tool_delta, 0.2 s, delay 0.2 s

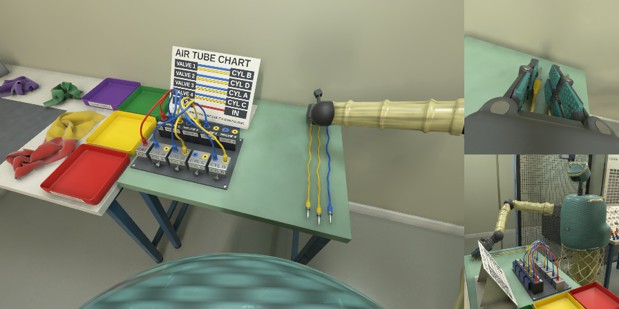R 358 584 756, 21 57 79, 97 0 -26, 24. Camera 1449, 0 76 65, 100 0 0

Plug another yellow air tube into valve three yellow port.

R494500506500499500500
